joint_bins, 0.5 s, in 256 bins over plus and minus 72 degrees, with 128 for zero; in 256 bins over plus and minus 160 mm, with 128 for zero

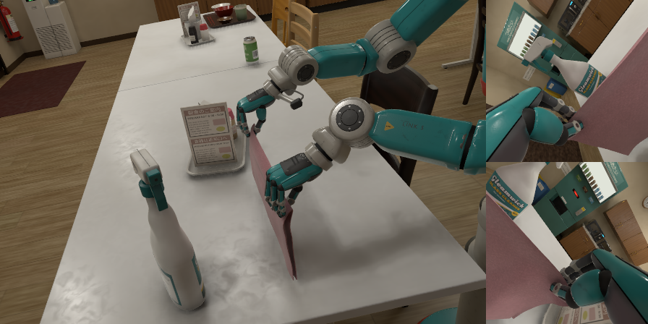R joints 37 23 -23 77 16 -47 19, 487 -170 156, 30 2 -95, 95 3 30, 0, tips 10 17 82, 13 28 81, 2 27 83, -8 28 81, -18 30 72. L joints 48 19 -53 79 2 -58 55, 478 73 155, 30 1 -96, -95 -3 -30, 0, tips 10 -18 82, 13 -28 81, 4 -28 82, -8 -29 81, -18 -30 72. Torso joints 362. Camera 541 549 531, -4 -85 -52, -98 14 -15

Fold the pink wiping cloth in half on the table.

123 129 129 133 126 128 130 0 128 128 128 128 128 128 128 128 128 128 128 128 128 128 128 124 130 128 133 125 127 130 0 128 128 128 128 128 128 128 128 128 128 128 128 128 128 128 128
